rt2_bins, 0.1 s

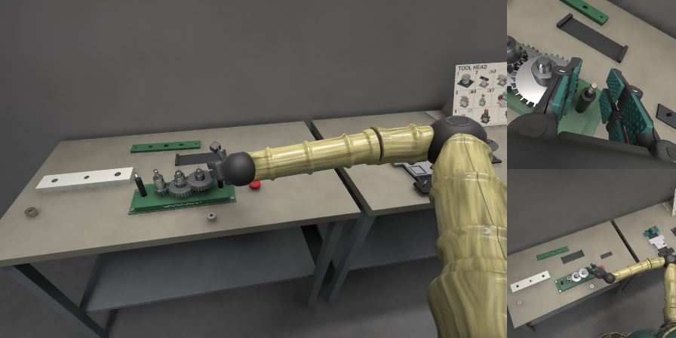R 783 -68 115, 80 17 -58, 21 -98 0, 36. Base. Head -14 40. Camera 133 -22 650, 74 -19 -65, -25 -97 0

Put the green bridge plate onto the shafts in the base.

0 128 129 142 128 128 128 173 128 128 128 128 128
